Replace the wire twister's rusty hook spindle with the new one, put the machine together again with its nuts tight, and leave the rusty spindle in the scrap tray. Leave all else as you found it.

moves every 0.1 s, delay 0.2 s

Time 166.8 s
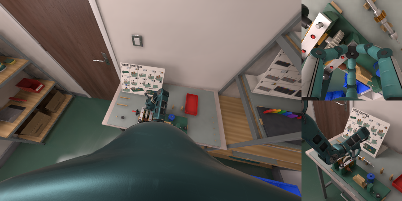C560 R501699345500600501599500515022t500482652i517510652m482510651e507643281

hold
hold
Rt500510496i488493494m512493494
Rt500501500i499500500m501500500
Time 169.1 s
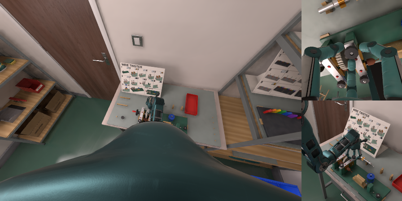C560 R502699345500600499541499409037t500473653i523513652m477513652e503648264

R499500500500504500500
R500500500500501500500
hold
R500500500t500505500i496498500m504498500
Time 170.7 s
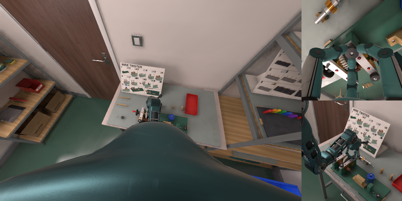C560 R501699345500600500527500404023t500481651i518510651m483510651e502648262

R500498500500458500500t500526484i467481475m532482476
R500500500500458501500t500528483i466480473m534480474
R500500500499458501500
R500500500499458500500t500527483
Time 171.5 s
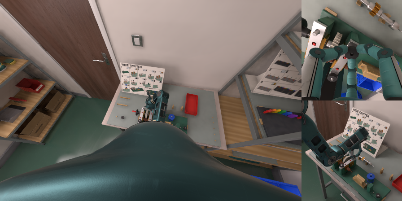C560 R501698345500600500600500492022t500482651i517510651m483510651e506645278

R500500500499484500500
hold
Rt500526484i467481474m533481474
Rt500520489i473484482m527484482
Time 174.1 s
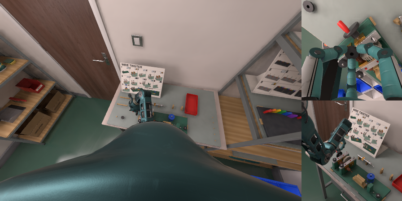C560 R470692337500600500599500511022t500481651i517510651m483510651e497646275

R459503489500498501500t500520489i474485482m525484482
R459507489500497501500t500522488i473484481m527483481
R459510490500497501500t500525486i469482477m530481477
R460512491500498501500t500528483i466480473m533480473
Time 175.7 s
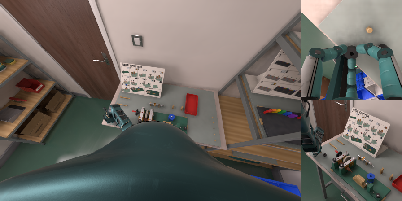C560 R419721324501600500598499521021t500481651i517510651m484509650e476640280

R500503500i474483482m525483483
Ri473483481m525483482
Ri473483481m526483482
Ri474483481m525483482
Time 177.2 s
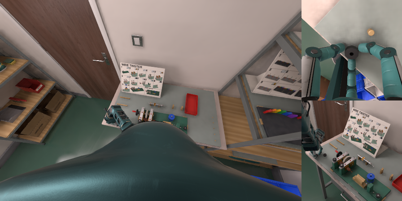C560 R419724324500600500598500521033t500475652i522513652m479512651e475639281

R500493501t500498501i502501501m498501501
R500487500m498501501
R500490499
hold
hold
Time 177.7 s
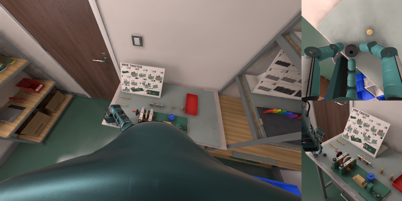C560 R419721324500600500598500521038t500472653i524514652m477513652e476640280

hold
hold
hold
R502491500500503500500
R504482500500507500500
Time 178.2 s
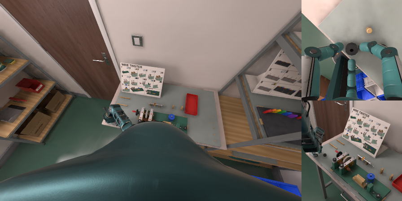C560 R419720324500600500598500521038t500472653i524514653m476514652e477640280

R507474499500511500500
R510469498500514500500
R513471498500516500500
R516476499500516500500
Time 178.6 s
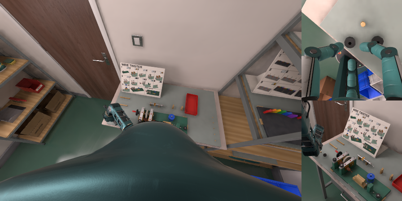C560 R421711323500600500600500509038t500472653i524514653m476514652e480643276

R519480499499516499500
R521482498499516499500
R523484497500516500500
R526486497500515500500
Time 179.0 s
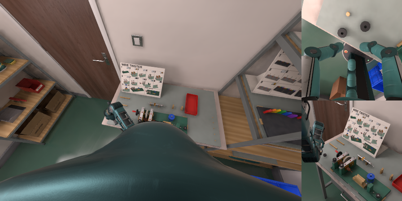C560 R429701323500600500599500485038t500472653i524514653m476514652e486646269

R528487498500515499500
R529488499500516499500
R528491498500516499500
R528494497500516499500
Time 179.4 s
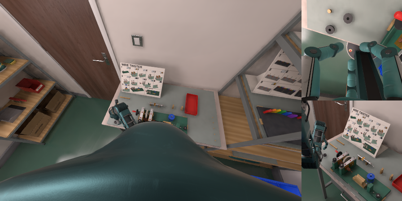C560 R440694322500600500593500462038t500472653i524514653m476514652e493648263

R527497497500515499500
R526499498500515500500
R525499499500516500500
R525498498500516499500
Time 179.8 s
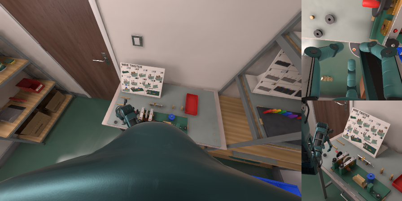C560 R452692321500600500581500441038t500472653i524514653m476514652e498649256

R526498498500515499500
R528499498500515499500
R531503498500515499500
R531506498500515500500
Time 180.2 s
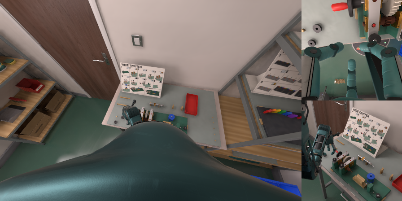C560 R464691321500600500565500424038t500472653i524514653m476514652e501649250

R525509498500511500500
R517512498500506499500
R509513499500503499500
R502512499
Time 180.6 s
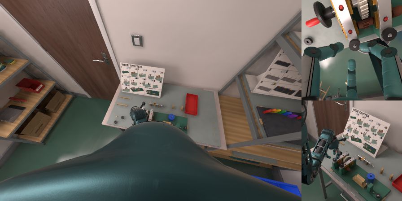C560 R475694320500600499550500413038t500472653i524514653m476514652e503649244

R500510500
R500508500
R500505500
hold
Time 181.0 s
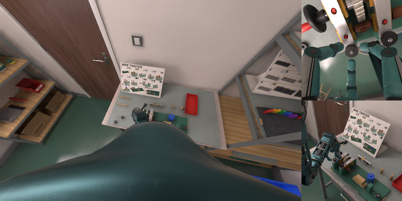C560 R477699320500600499548499412038t500472653i524514653m476514652e504649242

R500500500
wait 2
R500500500501501500500
Rt500504500i497499500m502499500
R500499500500501500500t500506500i493496500m507496500
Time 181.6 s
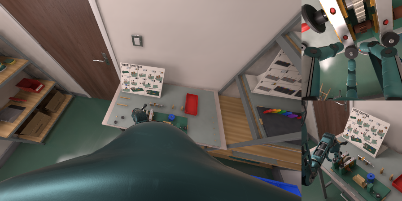C560 R477700320500600499548499412038t500472653i524514653m476514652e504649242

R500499501t500506500i495497500m509495500
Rt500506500i495497500m504498500
Rt500503500i498499500
Rt500511495i486492493m514492493
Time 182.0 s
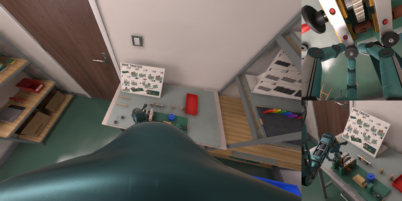C560 R477700320500600500547500412028t500477653i519511653m481511653e504649242

Rt500520489i475486484m525485484
Rt500522487i473485481m528484481
R500500500500499500500t500520489i475486483m527485482
R500500499500492500500t500520489i475486483m528484481
R500500499500483500500t500521488i473485481m529483479
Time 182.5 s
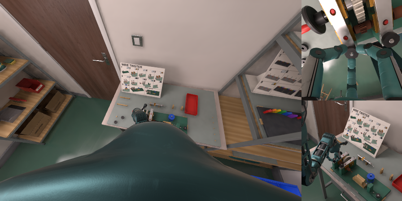C560 R477700320500600500547500412022t500481652i516509652m482510652e504649242

R500500499500470500500t500522488i472485481m530483479
R500500499500459500500t500526484i468482476m534481474
R500500499499453500500t500525486i469483478m532481476
R501500499499452500500t500528483i466481474m536480472
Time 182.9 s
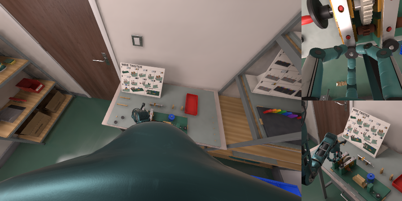C560 R477700320500600500568500426022t500481652i516509651m483510652e503649243

R501500499500452500500t500530480i463480469m539478467
R501500499500452500500t500532479i462479467m540477465
R501500499499451500500i462479467
R501500499499455500500t500532479i461479466m541477464
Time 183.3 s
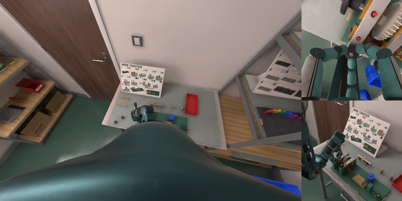C560 R477700320501600500599500488021t500482651i516509651m483510652e501649252

R502500499499472500500
Ri461479466m541477463
Ri461479466
Ri461479466
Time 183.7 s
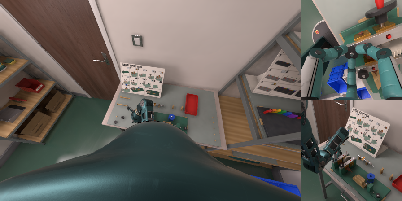C560 R476700320500600500589500546021t500482651i516509651m483510652e500648262

Rt500525485i469483477m533481475
Rt500509496i488494494m513493494
Rt500499500i500500501m500500501
Rt500499500i501500500m499500500
Rt500499500i501500500m499501500
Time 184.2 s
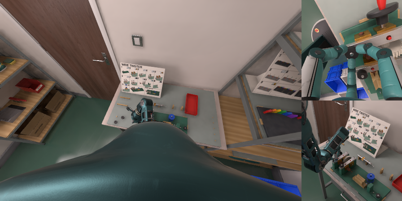C560 R477700320500600500588500548022t500481652i516509652m482510652e500648263

R501501500t500499499i501501499m498501499
Rt500496499i504502499m496502499
Rt500495500i505503500m496502500
R501500500500500500500t500495501
Rt500498501
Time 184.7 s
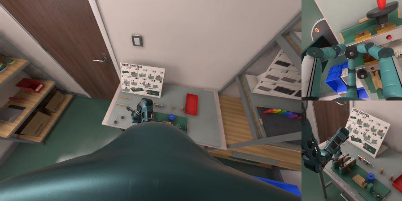C560 R477700320500600500588500547029t500477651i519511652m480512652e500648263

R500500500500503500500
R500500500500521500500
R500500500500540499500
R500500499500549499500
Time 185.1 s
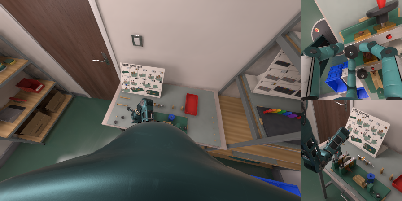C560 R477700320500600500589500546037t500473652i523513652m477513652e500648263

R500500499501550500500
R500500499501550500500
R500500500501550500500
R500500500501550500500
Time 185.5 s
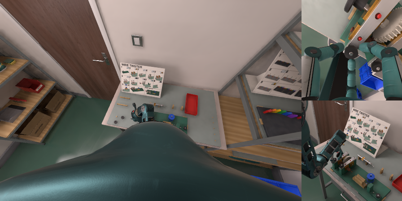C560 R477700320501600499598499481037t500473652i523513652m477513652e501649252

R500500500501548500500
R499499500501534500500
R499499500501519500500
hold
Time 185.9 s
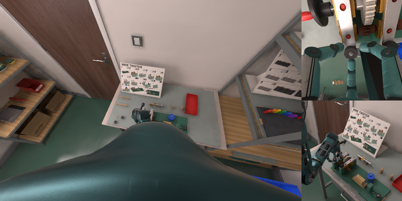C560 R477700320500600499560499420037t500473652i523513652m477513652e503649243

R500500500500502499500
hold
R500500500500500500500t500504500i497498500m503498500
R500500500
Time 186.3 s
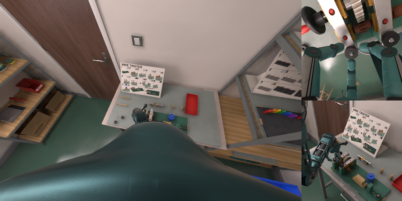C560 R477700320500600500545500411037t500473652i523513652m477513652e504649242

Rt500504500m504498500
Rt500504500i497498500m504498500
Rt500504500i497498500
Rt500499500m503498500
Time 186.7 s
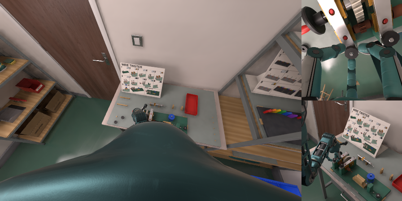C560 R477700320500600500545500411030t500477652i521512652m480512652e504649242

R500500500500491500500t500506497i493496497m508495496
R500500500500474500500t500520490i478487486m524486485
R500500500500462500500t500531482i466480473m535480472
R500500500500458500500t500531481i465480472m536479471
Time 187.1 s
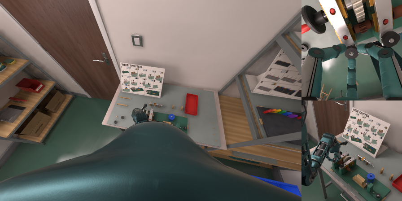C560 R477700320500600500550500413026t500479652i518510652m482510652e504649242

R501499500500458500500i467481473
R501499499500458500500t500528483i468481475m535480472
R501499499500459500500
R501499499499459500500i468482476m534480473
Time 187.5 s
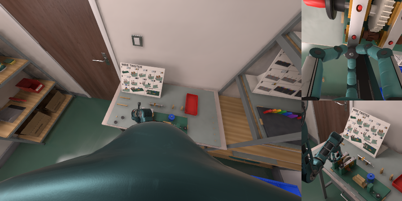C560 R477700320500600500590500456021t500481651i516509651m483510651e502649247

R501499499499458500500
R501499500499458500500
R501499500500468500500t500515493i483490490m519489489
R501499500500485500500t500499500i499500500m501500500
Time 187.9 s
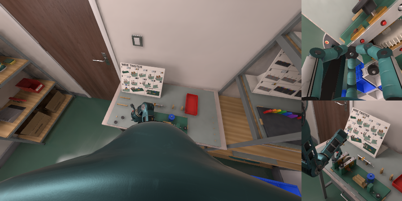C560 R477700320500600500599500516021t500481651i516509651m483510651e501649257

Ri501500500m499500500
Rt500499500i501501500m499501500
Rt500499499i501501499m499501499
Rt500498499i501501499m498501499
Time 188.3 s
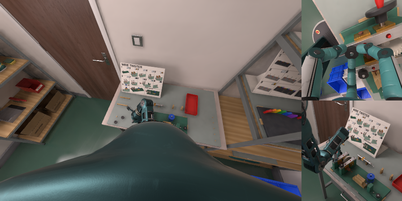C560 R476700320500600500590500544025t500479652i518510651m481511652e500648263

Rt500498500i502501500m498501500
Rt500498500
R501500500500510500500
R500500500500530499500t500498501i502501501m498501501
R500500499500544499500t500498501i503502501
